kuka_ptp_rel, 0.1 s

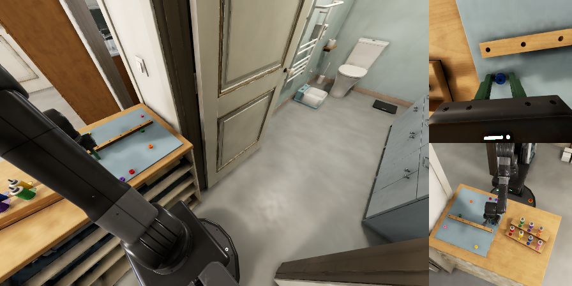R joints -14 38 85 0 56 17, 563 62 21, 0 0 -100, -5 -100 0, 35. Torso joints 396. Base. Head -45 48. Camera -113 -55 576, 47 -47 -74, -71 -71 0

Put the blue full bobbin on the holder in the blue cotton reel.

PTP_REL {A1 -0.05, A2 -0.08, A3 0.09, A4 0.00, A5 -0.01, A6 0.04}
GRIP(0.0)
